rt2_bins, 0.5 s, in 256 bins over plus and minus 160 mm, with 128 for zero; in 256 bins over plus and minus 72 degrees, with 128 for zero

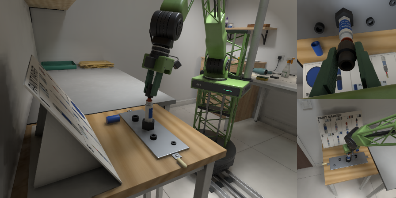R 922 63 939, 25 -6 -97, 22 97 0, 30. Base. Camera 1392 435 1139, -73 -59 -34, -63 77 3

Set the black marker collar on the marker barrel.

0 128 128 123 128 128 128 206 128 128 128
